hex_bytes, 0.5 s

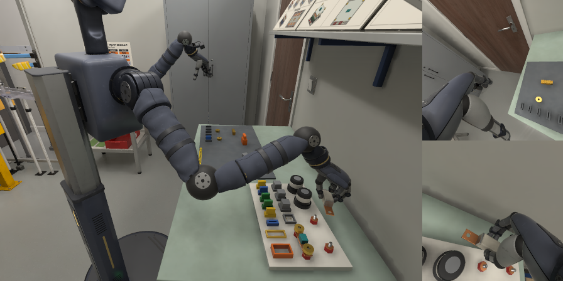R 372 467 532, 0 100 1, 96 1 -27, 21, tips 14 28 124, 23 64 125, 6 64 125, -10 43 56, -22 42 51. L -47 233 1250, 0 100 0, -69 0 -73, 96, tips 15 12 123, 21 -106 124, 4 -106 125, -13 -107 122, -28 -104 102. Base. Camera 572, 0 45 89, 100 0 0

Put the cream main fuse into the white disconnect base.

4407239357FC80B4BCEED800800800800800800800800800800800800800800800800800800800800800000800800800800800800800800800800800800800800800800800800
